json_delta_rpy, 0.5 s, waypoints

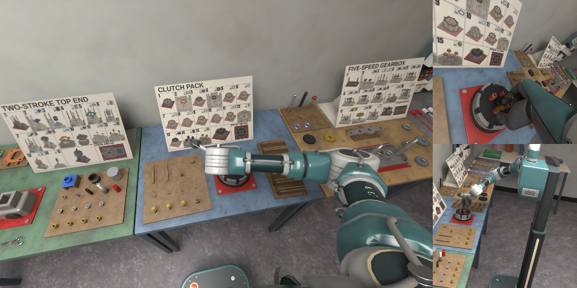R 467 -141 905, 1 0 -100, 66 -75 1, 9, tips 15 30 124, 15 64 126, 6 44 74, -10 40 66, -21 39 60. Base. Head -11 53. Camera 126 -18 1528, 59 -11 -80, -19 -98 0

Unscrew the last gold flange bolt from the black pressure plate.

{"arm": {"position": {"x": 0.5, "y": 0.2, "z": -1.0}, "rotation": {"roll": 0.0, "pitch": 0.2, "yaw": 2.4}, "grip": 0.01, "thumb": {"thumb_x": 0.0, "thumb_y": 5.0, "thumb_z": 0.0}, "index": {"index_x": 1.2, "index_y": -7.2, "index_z": 0.1}, "middle": {"middle_x": -0.1, "middle_y": 0.1, "middle_z": -0.5}, "ring": {"ring_x": 0.0, "ring_y": 0.0, "ring_z": 0.1}, "little": {"little_x": 0.0, "little_y": -0.6, "little_z": -0.1}}}
